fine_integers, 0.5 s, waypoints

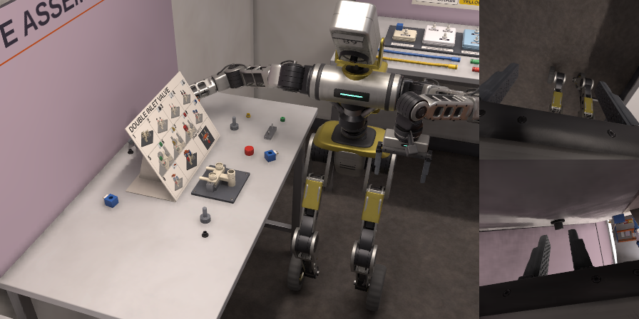R 269 -771 32, 84 -32 -43, 36 93 0, 28. L 493 206 280, 0 0 -100, 0 -100 0, 110. Base. Camera 1755 232 1190, -76 -29 -58, -35 94 -2
26854,-77100,3184,3690,19942,-2277,2764,49251,20575,27952,-31416,-20,-8,11000,0,0,0

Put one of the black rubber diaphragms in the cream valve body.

28841,-77666,2140,3703,19953,-2290,2764,49246,20584,27953,-31416,-20,-7,11000,-6,1,-1
